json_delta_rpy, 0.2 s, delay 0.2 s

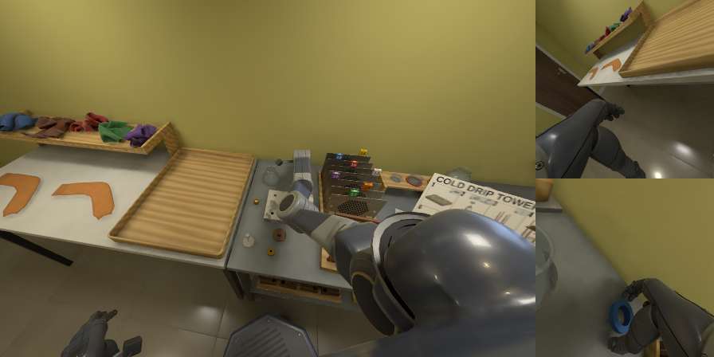R 660 -495 19, -3 -21 -98, 88 -48 7, 74, tips 15 2 124, 24 91 125, 6 91 125, -10 41 66, -22 39 60. L 298 296 79, 12 4 -99, -95 -28 -13, 96, tips 15 12 123, 21 -106 124, 4 -106 125, -13 -107 122, -28 -104 102. Base. Head -26 46. Camera 106 -36 685, 63 -30 -72, -44 -90 0

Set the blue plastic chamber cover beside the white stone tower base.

{"right": {"grip": 0.64, "thumb": {"thumb_x": 0.0, "thumb_y": 1.2, "thumb_z": 0.0}, "index": {"index_x": 0.0, "index_y": -1.1, "index_z": 0.0}, "middle": {"middle_x": 0.0, "middle_y": -1.0, "middle_z": 0.0}}}
